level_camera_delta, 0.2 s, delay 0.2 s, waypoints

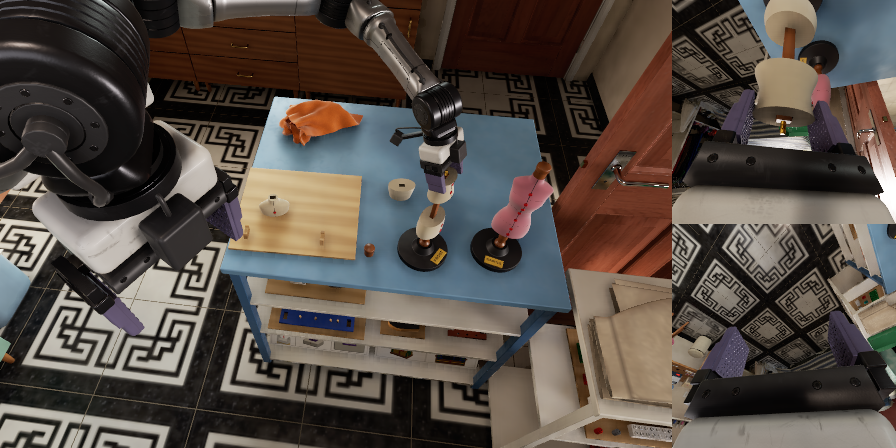R -125 300 173, 0 100 0, 60 0 80, 94. L 247 723 637, 27 94 -22, 63 0 78, 63. Base. Camera 1029, 1 82 58, 100 -1 0

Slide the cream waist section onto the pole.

R500500500 L500510500477500471495
